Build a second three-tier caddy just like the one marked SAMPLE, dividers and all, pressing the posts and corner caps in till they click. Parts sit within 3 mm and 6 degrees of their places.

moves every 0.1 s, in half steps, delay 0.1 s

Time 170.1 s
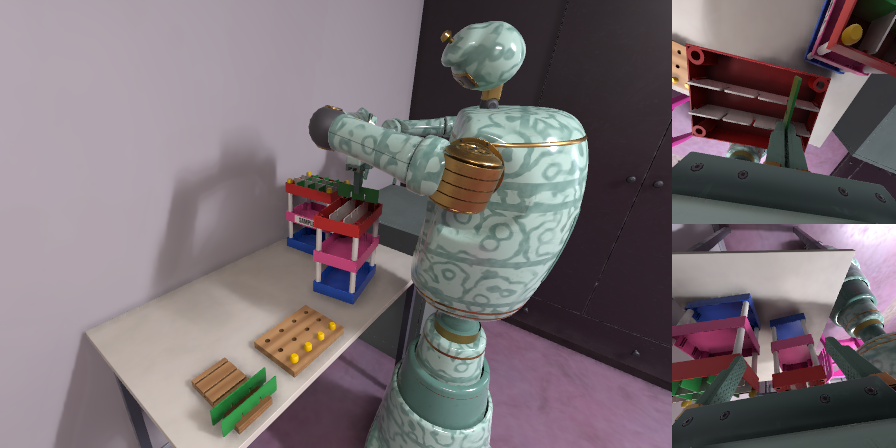C525 R545597559479586454590500457110e628542569 L521589502500600501544499590002e497528434

hold
hold
hold
L499500498
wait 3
L498502501500498500500
L495506503497498500500
L497508502
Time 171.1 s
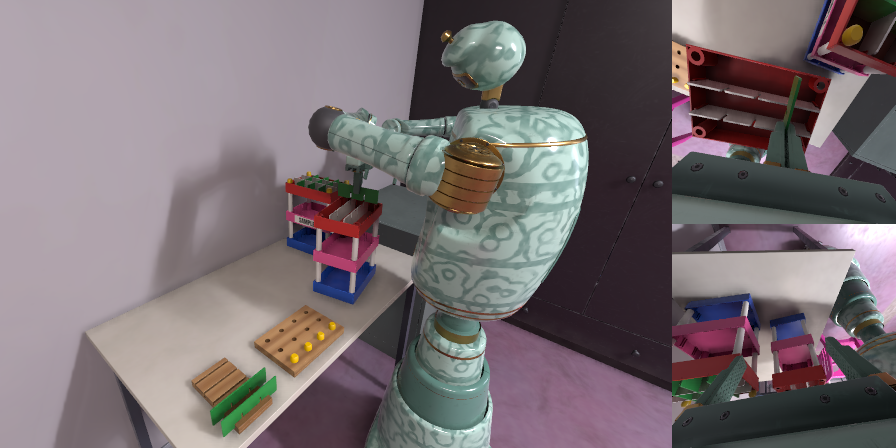C525 R545597559478586454590500457110e628542569 L520590502500600501543499590002e497529435

L500508500500500500500
L502506499
hold
hold
hold
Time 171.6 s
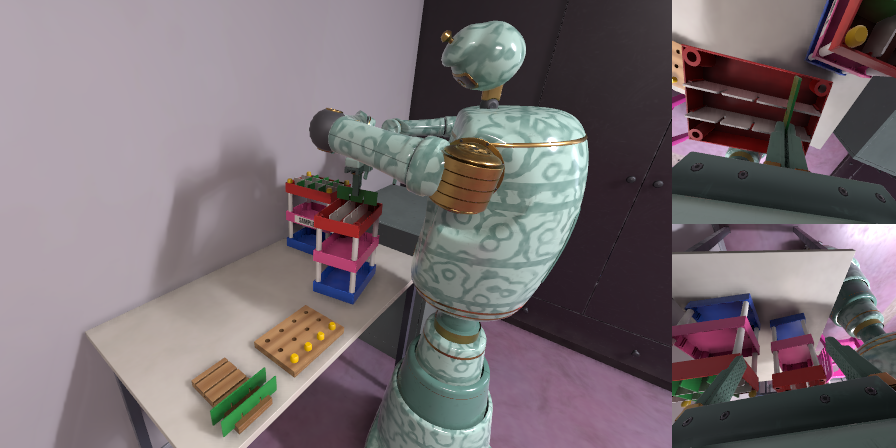C525 R545597559478586454590500457110e628542569 L520592502500600500543500590002e497530435

hold
L502500499
L502504499
L500508500
L500510500502500499500
L500512500
L502512499
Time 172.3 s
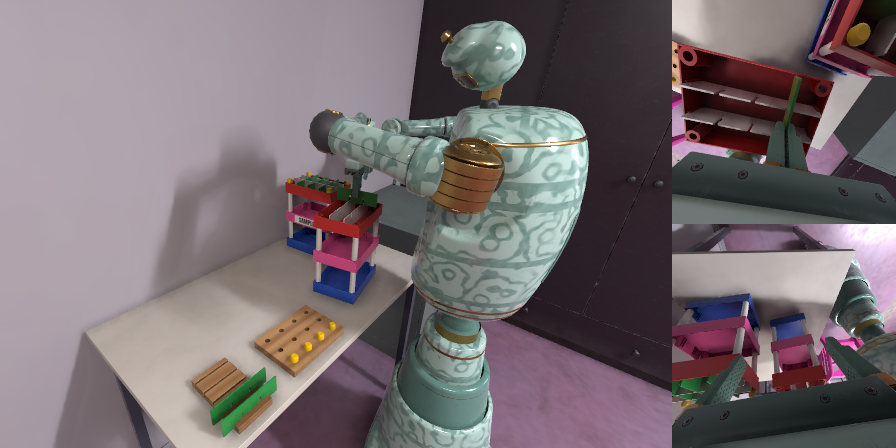C525 R545597559478586454590500457110e628542569 L520593502501600500543500590002e497531435

L502510499
L500510500
L500508500
hold
hold
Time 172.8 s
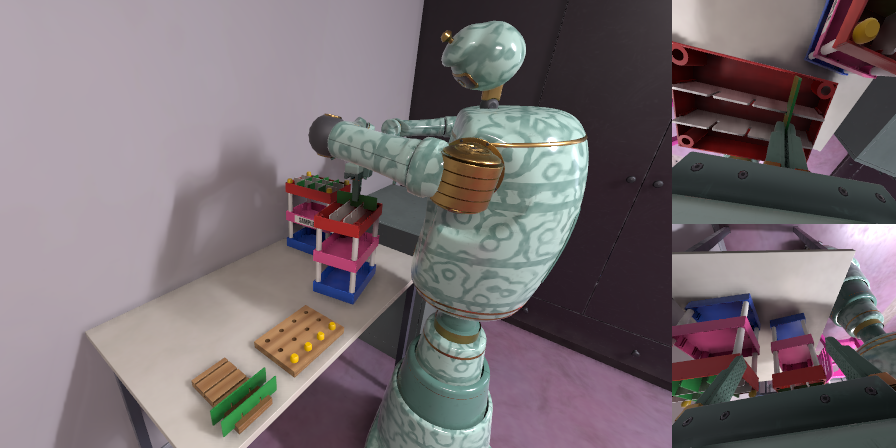C525 R545597559478586454590500457110e628542569 L520596502501600500543499590002e497533435

hold
L502502499
L502506499
L502510499
L502512499500502503500
L502512499
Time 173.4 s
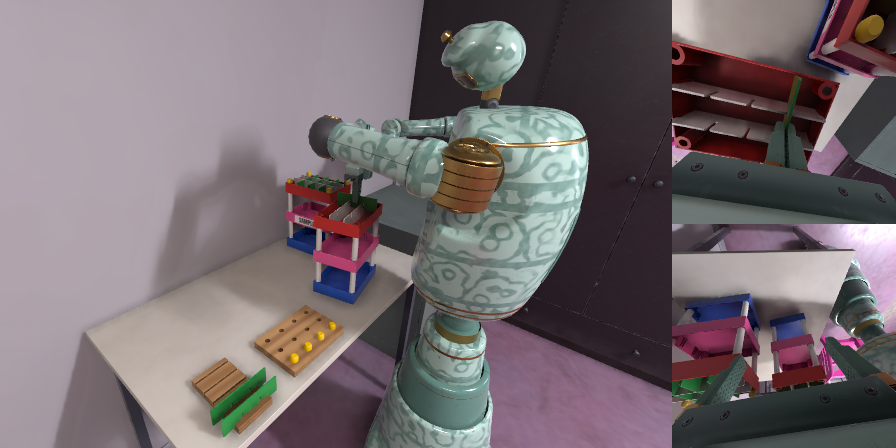C525 R545597559478586454590500457110e628542569 L520598502501600500543499590002e497534435

L502510499500500500500
L499510498
L499512498
L499512498
L502510499
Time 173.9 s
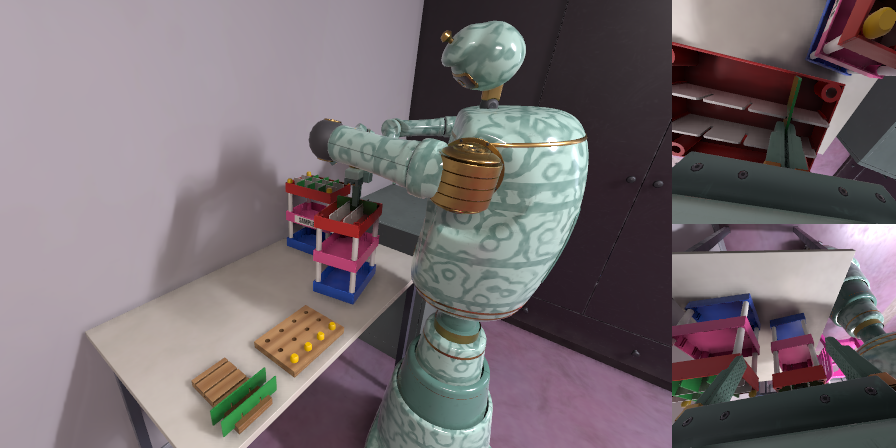C525 R545597559478586454590500457110e628542569 L520601502500600500543500590002e497536435

L502510499
L500508500
hold
hold
L500500500500500500500
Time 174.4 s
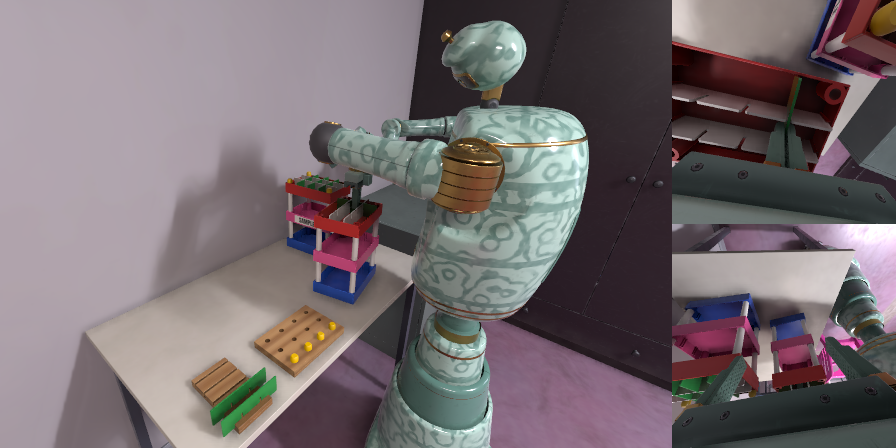C525 R545597559478586454590500457110e628542569 L520603502500600500543500590002e497537436

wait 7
L500500500500500500518
hold
hold
L502498499
L502494499
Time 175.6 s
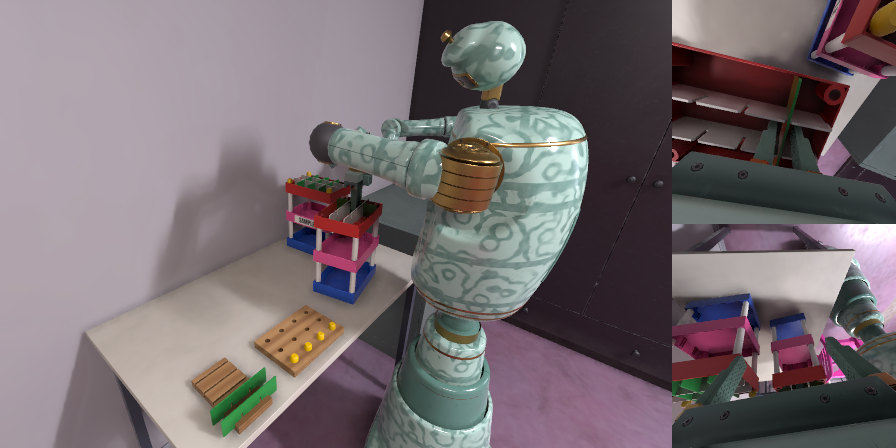C525 R545597559478586454590500457110e628542569 L520603502500600500543500590020e497537436

L500480497
L499466496
L496456491
L490452480500498500500
L476454456500490500500
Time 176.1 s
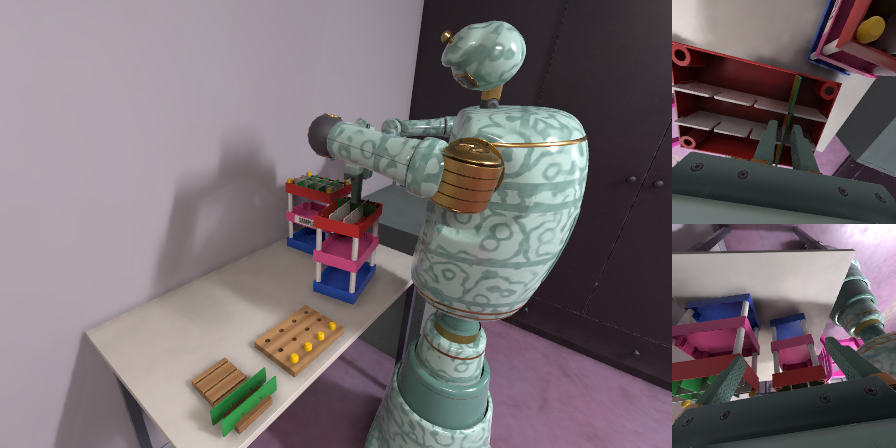C525 R545597559478586454590500457110e628542569 L520596501500600500543500590020e496533435

L461460432500484500500
L452472416500480500500
L448484407500476500500
L447494405497474500500
L447502405497474500500
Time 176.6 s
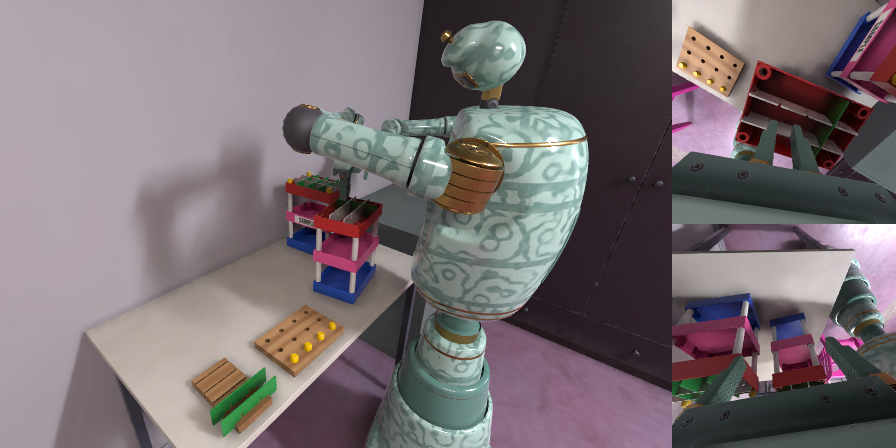C525 R545597559478586454590500457110e628542569 L508588481500600501527499596020e486527416

L446510403499474498500
L445514402499474498500
L447520402497474500500
L449524404498472501500
L447528405498472501500
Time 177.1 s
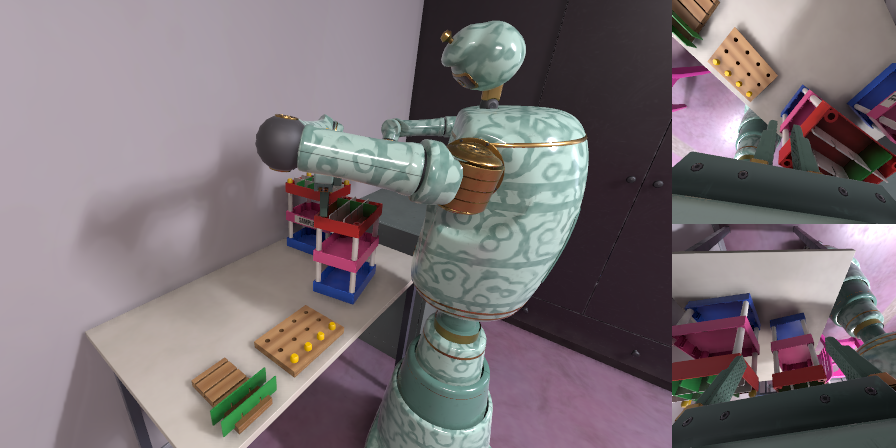C525 R545597559478586454590500457110e628542569 L494591455500600501503499600020e479529388

L447532405497472500500
L450536406497472500500
L453536410500472500500
L454538412500472500500
L453542413498472501500
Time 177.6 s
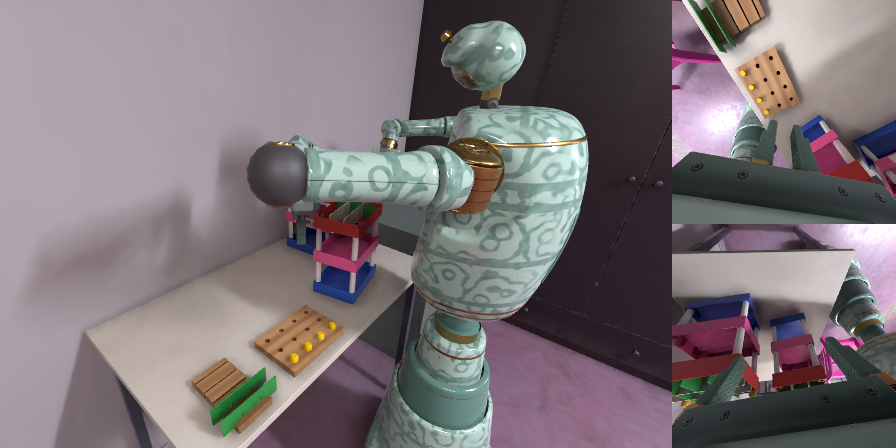C525 R545597559478586454590500457110e628542568 L481600431500600501476499597020e481534362

L453548413498472501500
L455552417498472501500
L455556417498472501500
L457558415500474500500
L458562414500474500500
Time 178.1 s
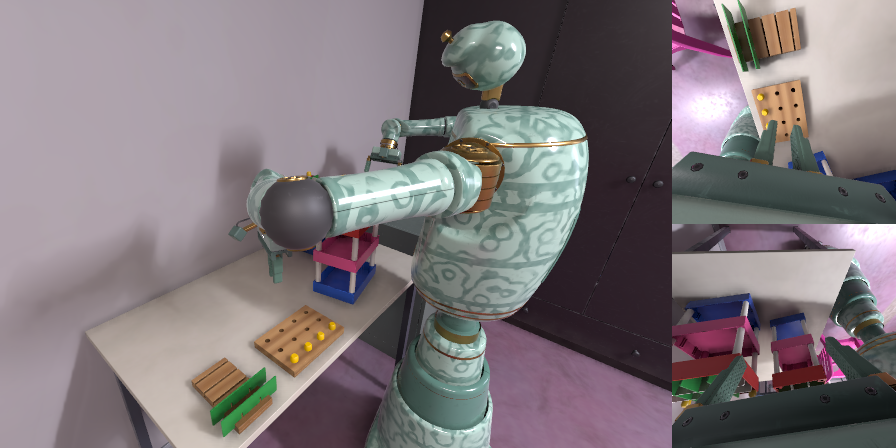C525 R545597559478586454590500457110e628542569 L468614408500600500452500588020e489541343

L461564417498474501500
L463566421498474501500
L465568424501474502500
L473572428501476502500
L480576431500476503500
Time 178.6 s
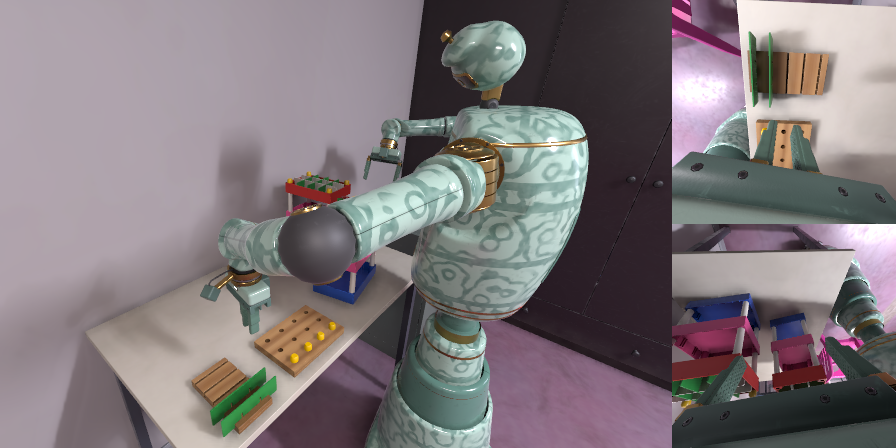C525 R545597559478586454590500457110e628542569 L458633386500600501432500573020e496547334

L486572439498478501500e507514495
L490564448500482500500
L492548461501488502500
L496534473
L499516488
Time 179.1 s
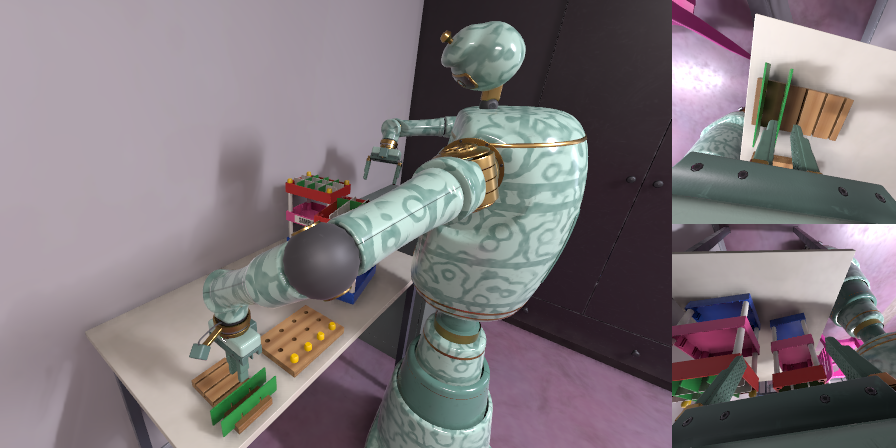C525 R545597559479586454590500457110e628542569 L455650372500600501421499561020e498552333

hold
L500500500
hold
L502502499
L502516499
L502530499499500498500
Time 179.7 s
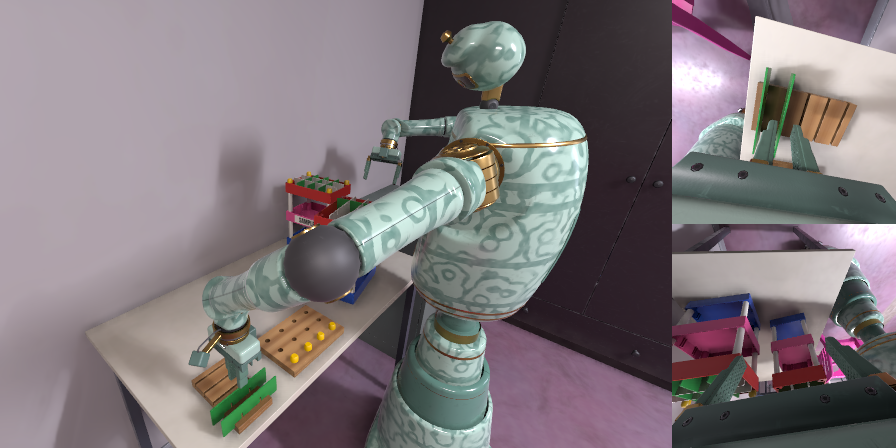C525 R545597559478586454590500457110e628542569 L455652371499600501421499561020e498553333

L502538499
L502540499
L502532499
L502522499
L500512500
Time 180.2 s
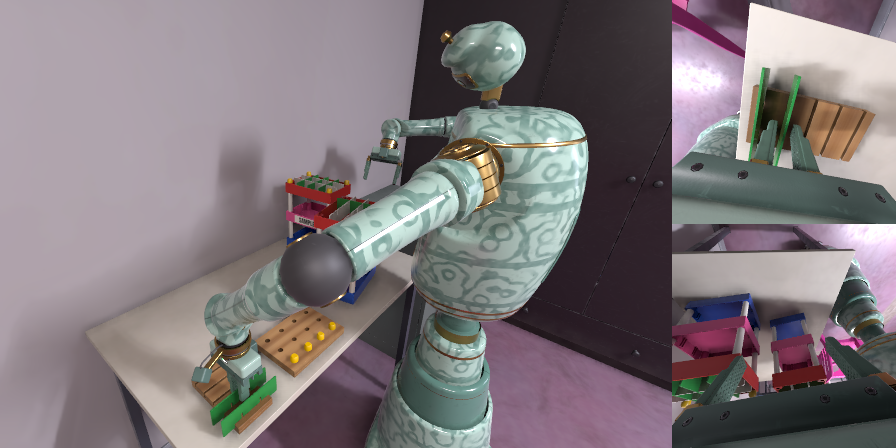C525 R545597559479586454590500457110e628542569 L455662371500600500421500561020e496558337

hold
hold
L502498499500498500480
hold
hold
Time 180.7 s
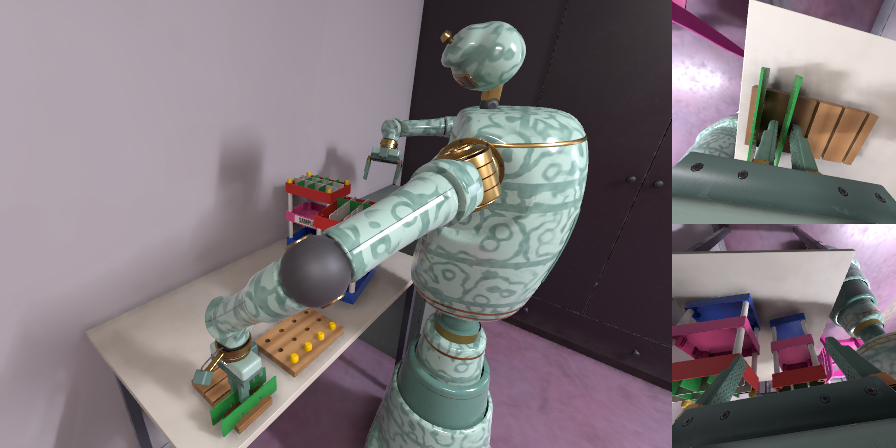C525 R545597559478586454590500457110e628542569 L455663371500600500421500561004e496559338

hold
hold
hold
L500482500
L503464500500502500500
L507452510500504500500
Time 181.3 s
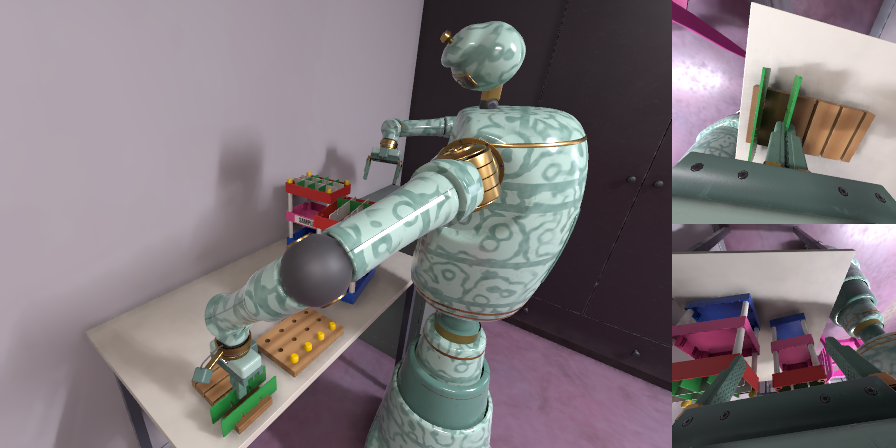C525 R545597559479586454590500457110e628542569 L455660371500600500421500561002e496558337

L512448523500506500500
L519438543500514500500
L525428559500520500500
L527424569499524498500
L530426572499526498500e485474513
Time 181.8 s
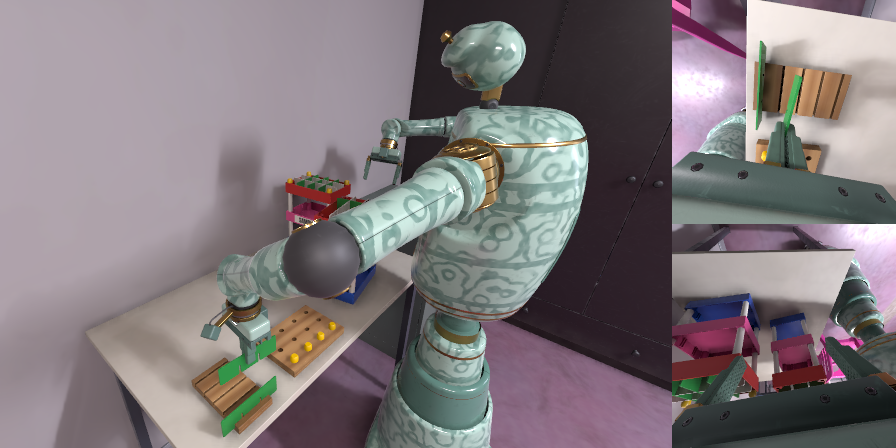C525 R545597559479586454590500457110e628542569 L460643381499600500429499570002e498551333

L529428575499526498500
L529430578500526500500
L534434582502528499500
L538434581500528497500
L537434579499528498500
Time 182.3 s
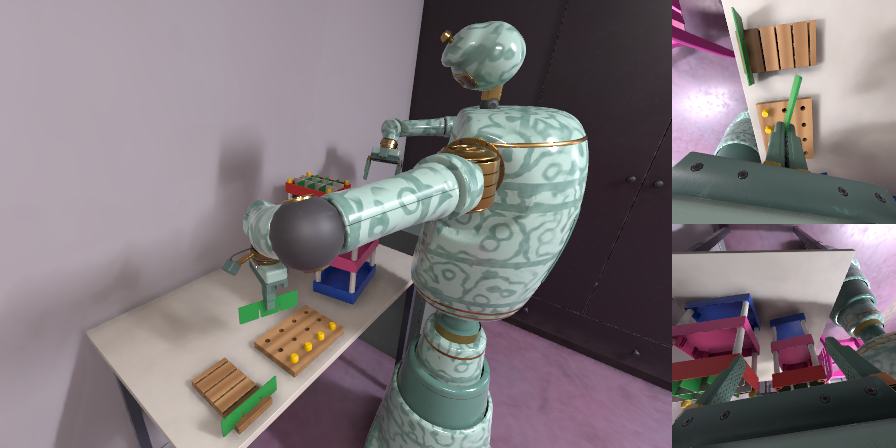C525 R545597559479586454590500457110e628542569 L468624402499600500449500586002e493545338

L536434582500530500500
L536438585500530500500e465468562
L535442583500528500500
L539444583502528499500
L542446583502530499500
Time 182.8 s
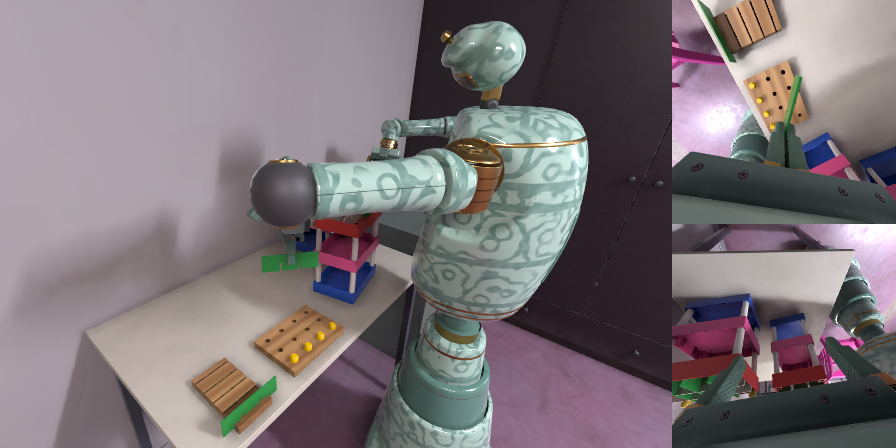C525 R545597559479586454590500457110e628542569 L478607424499600499474500596002e484538353

L542444583500530500500
L545442583500528500500
L550446584500528497500
L553450585500528497500
L555454584500528500500
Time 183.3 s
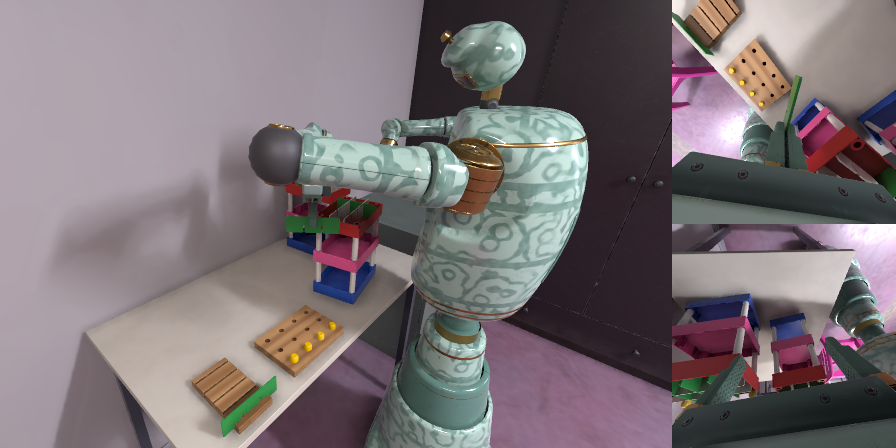C525 R545597559479586455590500457110e628542569 L490592447500600499501501600002e479530375

L555458584501528502500
L559464586502528499500
L560472587502526499500
L559482590502526499500
L558494589502526499500
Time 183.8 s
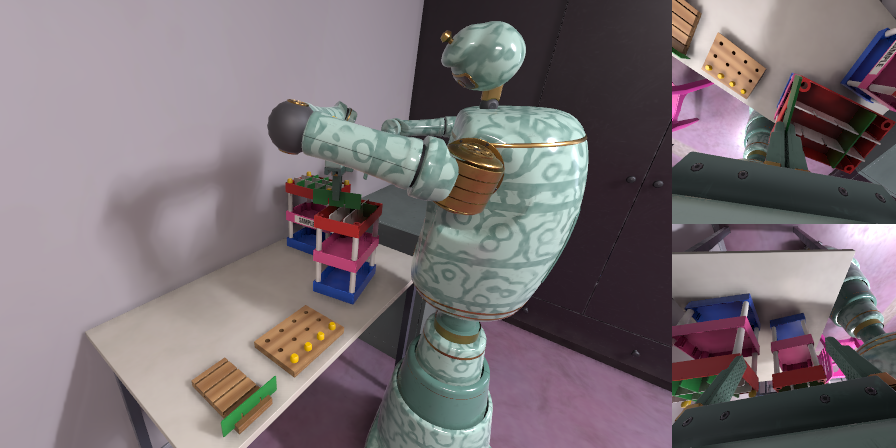C525 R545597559479586455590500457110e628542569 L505583471500600499527501596002e481524401

L550514580503522500500
L537532569503520500500
L524536551503514500500
L512530533
L503518515
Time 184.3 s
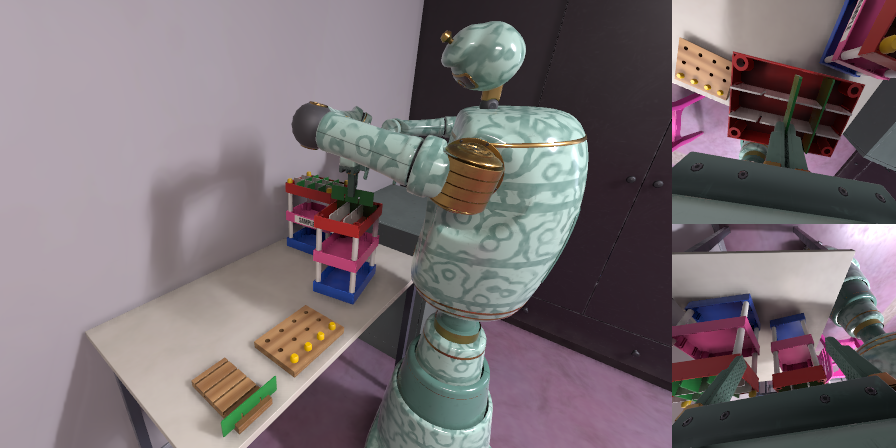C525 R545597559479586454590500457110e628542569 L516588489500600500543500590002e489526423

L500506503
L499500498500500500500
hold
L500500500
L497502502
L494506502
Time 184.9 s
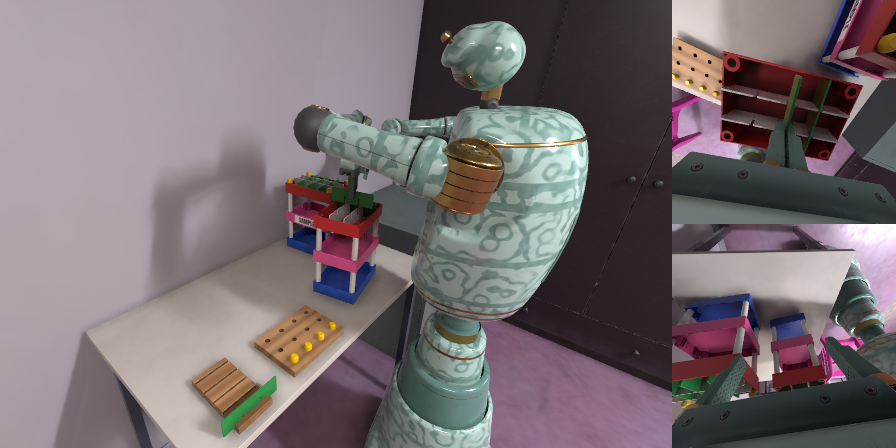C525 R545597559478586454590500457110e628542569 L516590491500600500543500590002e490528424

L496508501
L497510500
L500512500
L502512499
L502510499
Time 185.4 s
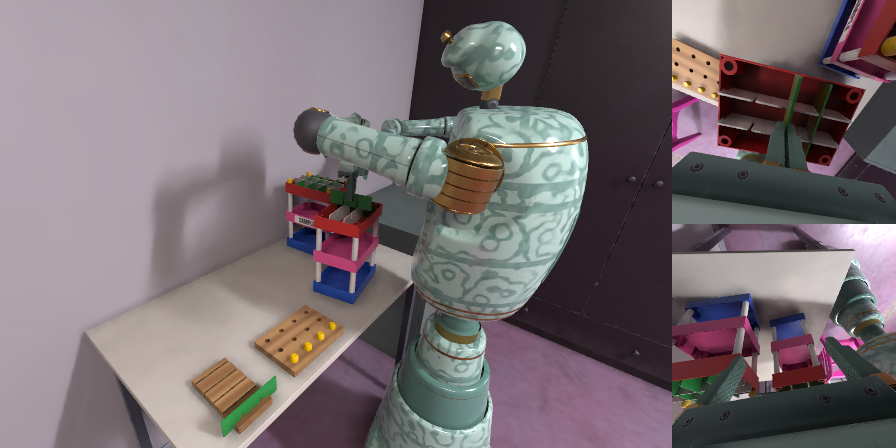C525 R545597559478586454590500457110e628542569 L515592491500600500543500590002e490529425

L500510500
L500510500
L502510499
L502510499
L499512498
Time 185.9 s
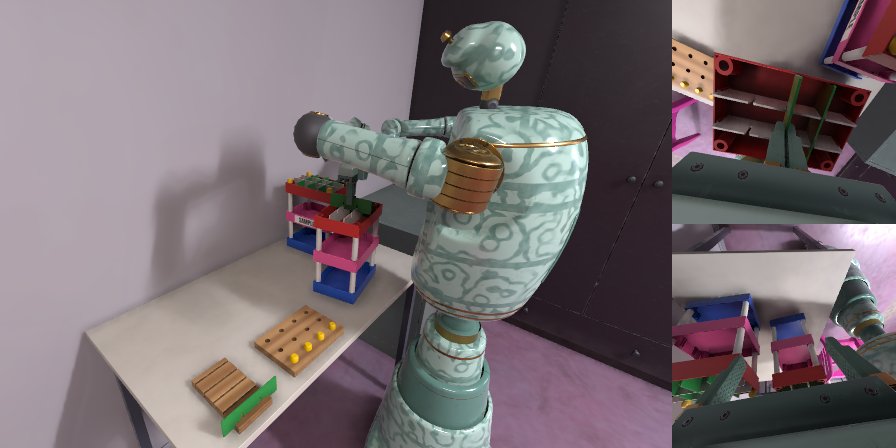C525 R545597559478586454590500457110e628542569 L515596491500600500543500590002e490531425

L499510498
L502510499
L502510499
L502510499
L500510500
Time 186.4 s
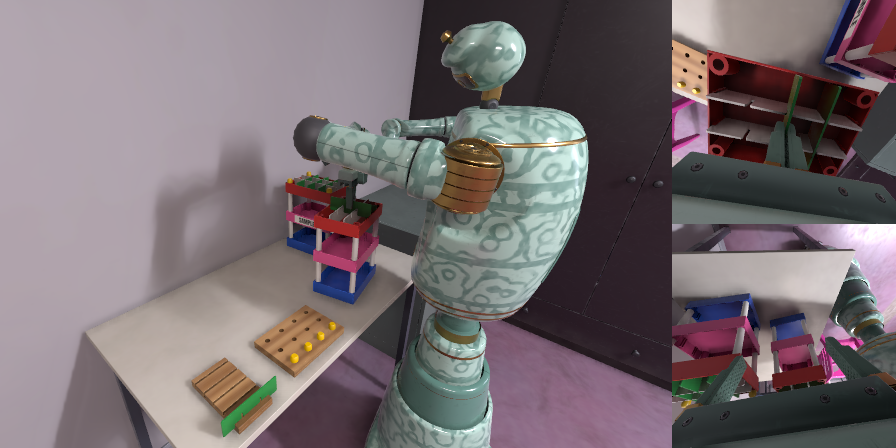C525 R545597559478586454590500457110e628542569 L515599491500600500543500590002e490533425

L500510500
L502510499
L502510499
L502510499
L500510500
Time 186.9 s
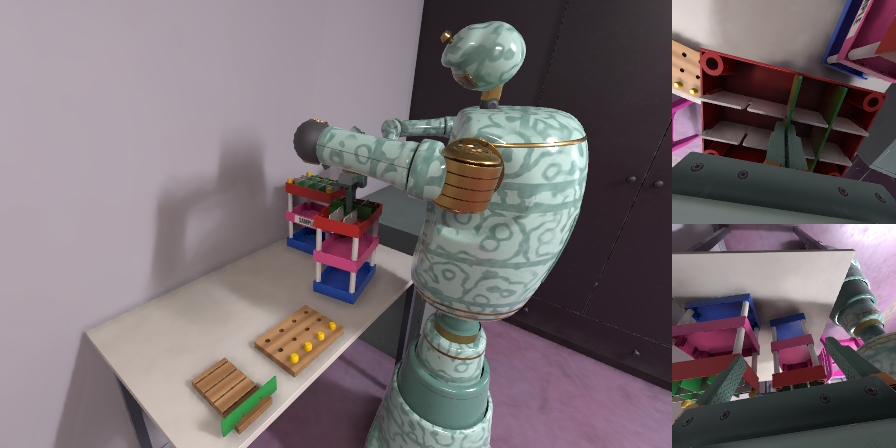C525 R545597559478586454590500457110e628542569 L515602491500600500543500590002e490535425

L502508499
L502504499
hold
hold
L500500500500500500518
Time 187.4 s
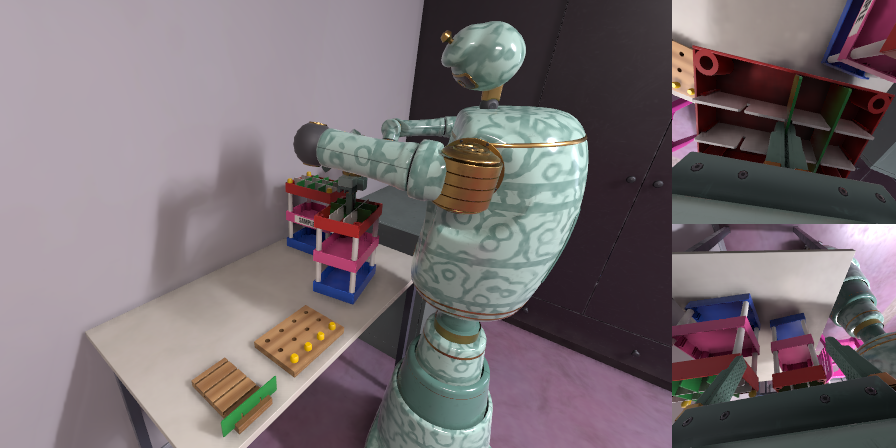C525 R545597559478586454590500457110e628542569 L515603491500600500543500590002e490536426

hold
hold
hold
L502496499
L502480499
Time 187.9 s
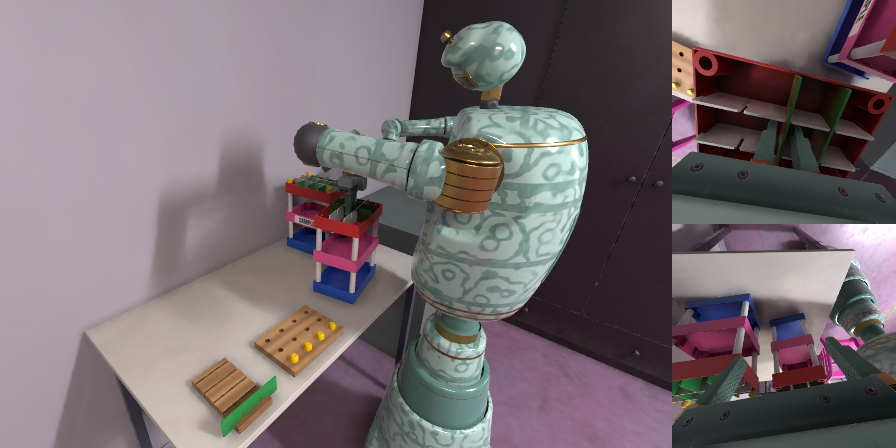C525 R545597559478586454590500457110e628542569 L515604491500600500543500590020e490536426

L499464496
L496456488
L491458477500498500500
L480466451500490500500
L467476426500482500500
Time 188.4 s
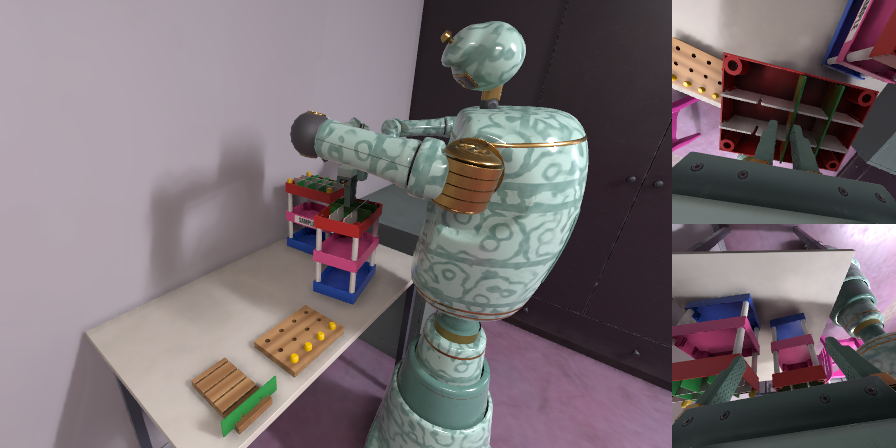C525 R545597559478586454590500457110e628542569 L514594487500600500542500591020e488530423

L458484410500476500500
L456492404499474498500
L454500400499474498500
L451508400499472498500
L448514400497472500500
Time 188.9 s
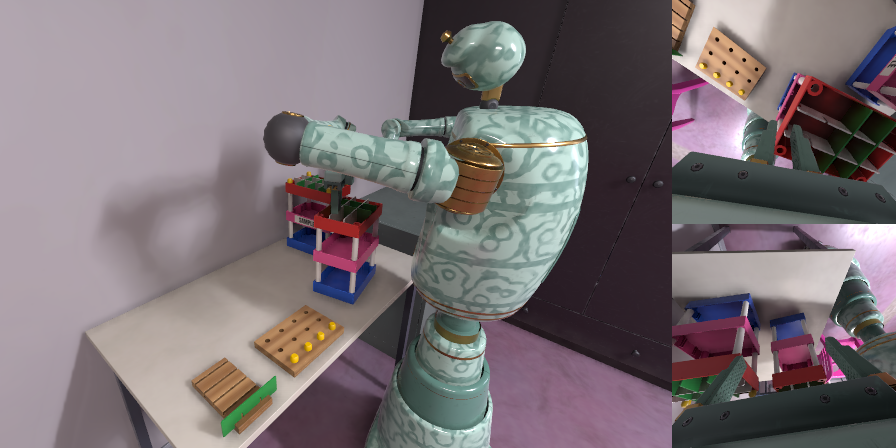C525 R545597559478586454590500457110e628542569 L502592463500600501521499598020e480528398

L447518402497472500500
L449522404498470501500
L449528404498470501500
L450532406499470498500
L448536407499470498500
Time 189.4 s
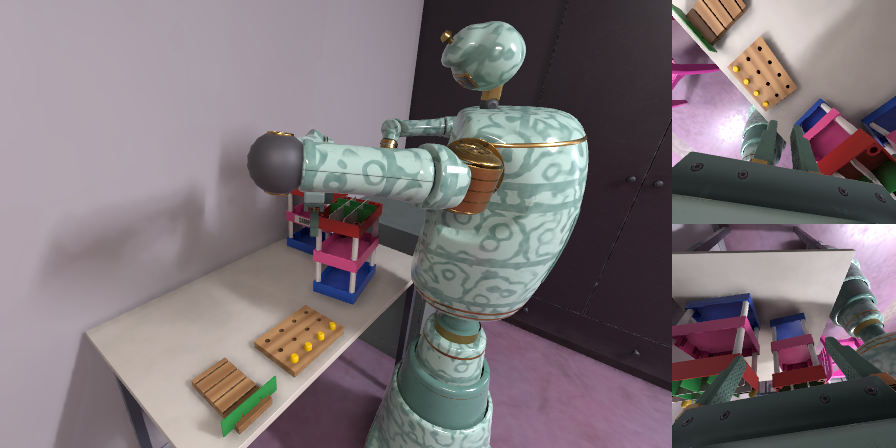C525 R545597559478586454590500457110e628542569 L488598437500600501494499600020e480532369

L448540410498470501500
L452544412498470501500
L457546413498470501500
L461550410498470501500
L462554412500470500500
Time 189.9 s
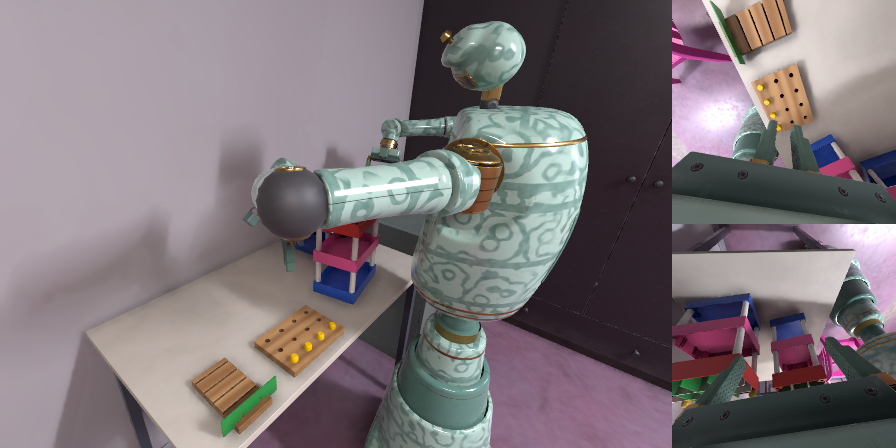C525 R545597559478586454590500457110e628542569 L476609413500600501466500594020e488539346

L463558414500470500500
L465562420498470501500
L467566423498470501500e525512470
L471566422500472500500
L475568420500472500500
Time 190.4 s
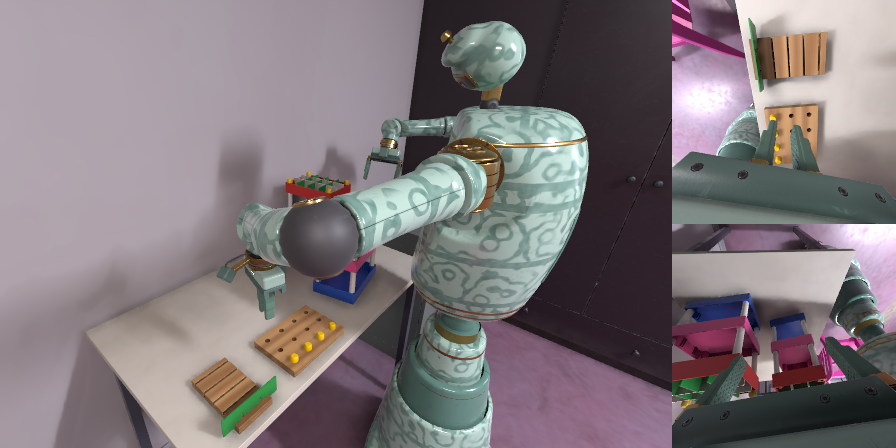C525 R545597559478586454590500457110e628542568 L466626391501600500441500581020e497544333

L479574419500474503500
L484578423500474503500
L490574431500476500500
L495564442500480500500
L499550454500488503500
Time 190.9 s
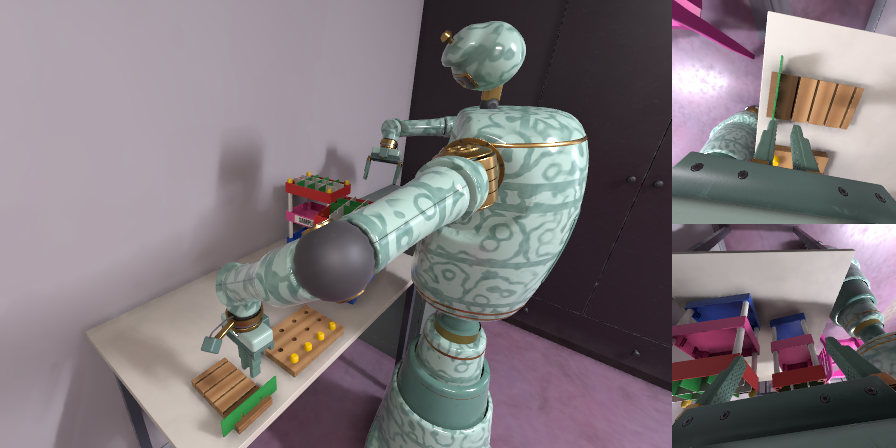C525 R545597559478586454590500457110e628542569 L462647371501600501423500564020e501549329

L502534469
L501516484
L502504496500500500500
hold
hold
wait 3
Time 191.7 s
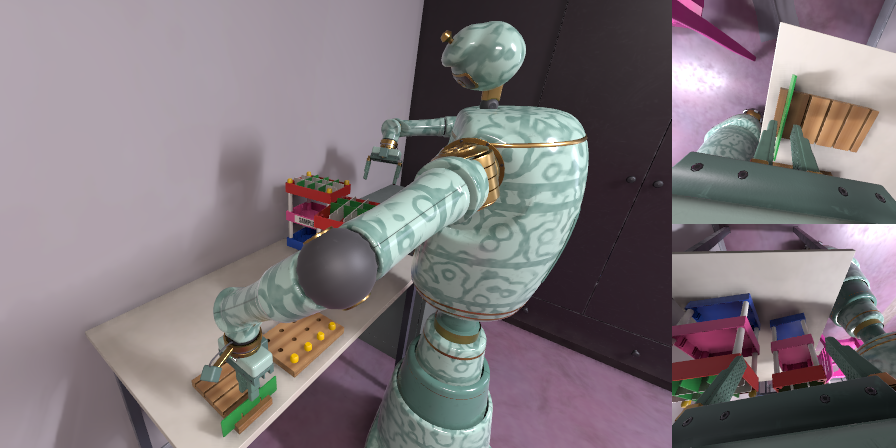C525 R545597559478586454590500457110e628542569 L462653365500600500421500561020e502551328

L501498502
hold
hold
L500504500
L500520500
L501538502
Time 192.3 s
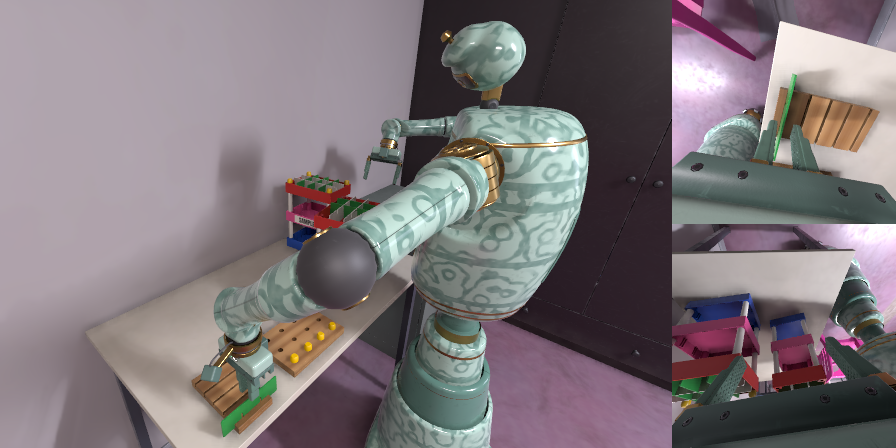C525 R545597559478586454590500457110e628542569 L462654365500600501421500561020e502551328

L503542500
L502534499498498501500
L502520499
L500506500500500500500
hold
